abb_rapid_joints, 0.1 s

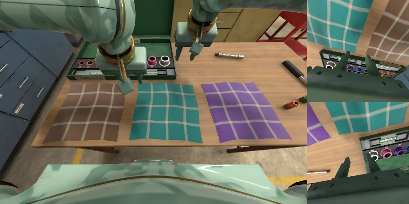R joints 122 33 -99 106 121 -99 102, 543 -125 122, 27 0 -96, -1 100 0, 48. L joints 117 27 -87 126 128 -114 138, 422 73 122, 26 1 -97, -2 100 1, 48. Torso joints 218. Base. Head 0 60. Camera 187 0 383, 50 0 -87, 0 -100 0
T_ROB_R: MoveAbsJ [122.5,33.3,-99.0,106.3,121.0,-98.8,102.4], vmax, fine, tool0;
T_ROB_R: g_MoveTo 48.4;
T_ROB_L: MoveAbsJ [117.3,27.4,-86.9,126.5,128.2,-114.3,137.6], vmax, fine, tool0;
T_ROB_L: g_MoveTo 47.8;
Set_torso [217.7];
Set_base [0.0,0.0,0.0];
Set_head [-0.1,60.2];

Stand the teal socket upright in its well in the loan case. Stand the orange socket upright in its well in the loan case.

T_ROB_R: MoveAbsJ [123.9,42.2,-99.7,115.9,121.5,-99.3,103.3], vmax, fine, tool0;
T_ROB_R: g_MoveTo 51.4;
T_ROB_L: MoveAbsJ [118.0,22.6,-87.9,124.9,127.7,-113.0,140.1], vmax, fine, tool0;
Set_torso [218.7];
Set_base [0.0,0.2,0.0];
